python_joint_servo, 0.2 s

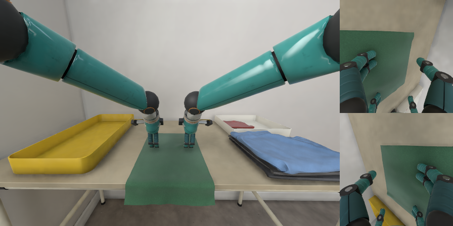R joints 94 26 -101 55 57 -41 -104, 726 -80 50, 67 0 -75, -75 1 -67, 89, tips 0 -54 146, 12 53 147, -12 53 147. L joints 96 24 -105 52 61 -39 -105, 728 67 50, 66 -1 -75, 75 -1 66, 89, tips 0 54 145, 12 -52 147, -12 -53 147. Torso joints 467. Base. Head 0 14. Camera 200 0 287, 97 0 -25, 0 -100 0
right.servo_j([1.645, 0.455, -1.771, 0.955, 0.993, -0.721, -1.812])
right.gripper.move(0.089)
right.move_thumb(0.000, -0.054, 0.146)
right.move_index(0.012, 0.053, 0.147)
right.move_middle(-0.012, 0.053, 0.147)
left.servo_j([1.676, 0.414, -1.840, 0.911, 1.073, -0.677, -1.837])
left.gripper.move(0.089)
left.move_thumb(0.000, 0.054, 0.145)
left.move_index(0.012, -0.052, 0.147)
left.move_middle(-0.012, -0.053, 0.147)
torso.move(0.467)
base.move(0.000, 0.000, 0.000)
head.move(0.002, 0.250)

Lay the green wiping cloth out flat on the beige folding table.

right.servo_j([1.639, 0.430, -1.763, 0.891, 1.020, -0.704, -1.860])
right.gripper.move(0.090)
right.move_thumb(0.000, -0.053, 0.145)
right.move_index(0.012, 0.054, 0.146)
right.move_middle(-0.012, 0.054, 0.147)
left.servo_j([1.666, 0.387, -1.829, 0.840, 1.105, -0.661, -1.893])
left.gripper.move(0.091)
left.move_index(0.012, -0.054, 0.147)
left.move_middle(-0.012, -0.054, 0.147)
